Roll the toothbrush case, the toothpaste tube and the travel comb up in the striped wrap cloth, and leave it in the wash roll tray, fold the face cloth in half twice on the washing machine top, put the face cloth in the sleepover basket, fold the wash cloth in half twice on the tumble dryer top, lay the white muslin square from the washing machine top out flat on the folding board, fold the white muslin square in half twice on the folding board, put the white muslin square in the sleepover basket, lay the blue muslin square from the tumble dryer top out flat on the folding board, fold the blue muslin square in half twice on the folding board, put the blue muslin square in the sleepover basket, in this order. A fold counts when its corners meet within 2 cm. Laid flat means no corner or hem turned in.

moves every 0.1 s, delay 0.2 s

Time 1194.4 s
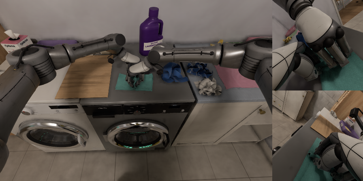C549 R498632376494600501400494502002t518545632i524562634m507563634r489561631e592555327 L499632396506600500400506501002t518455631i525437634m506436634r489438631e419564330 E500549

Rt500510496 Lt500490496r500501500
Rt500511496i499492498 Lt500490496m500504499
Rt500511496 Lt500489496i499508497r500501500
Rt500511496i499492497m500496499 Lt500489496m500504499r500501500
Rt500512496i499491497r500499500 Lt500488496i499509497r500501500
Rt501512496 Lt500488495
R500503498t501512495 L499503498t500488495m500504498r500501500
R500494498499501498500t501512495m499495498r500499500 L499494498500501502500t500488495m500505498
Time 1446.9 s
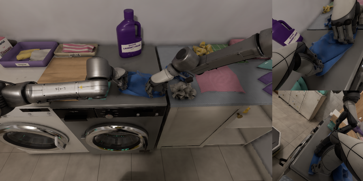C549 R526632359500600500401500490033t515526634i525575635m507576635r489575632e605532321 L483625364502600502455503411000t518453635i527447635m507449636r489448632e386580310 E500549

R501502499500500501500t501514496i499491498m500495499r500497500 Lt502480492
Rt500509497 Lt502480492
R501502498500500501500t499507498i500494498m500496499r500497500 Lt502480491
Rt499502500i500495499 Lt502480491
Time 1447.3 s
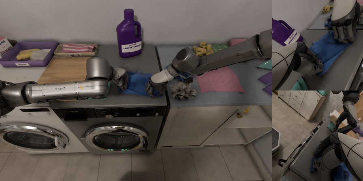C549 R526633358498600499401498490011t517542631i524567634m507571634r489569632e606533320 L483625364502600502455503411000t518453635i527447635m507449636r489448632e386580310 E500549

Rt498499501i500496499m500498500r500498500 Lt502480492
R501502499t498497502i500498500r500498500 Lt502480492
Rt498495502i500499500m500500501r500498500 Lt502480492
Rt498494502i500500501m500501501r500498500 Lt502480492
